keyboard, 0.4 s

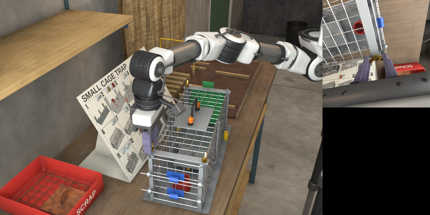R -41 551 740, 0 100 0, -30 0 -95, 31. Base. Camera 732, -1 51 86, 100 2 0

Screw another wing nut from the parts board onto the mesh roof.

> z15
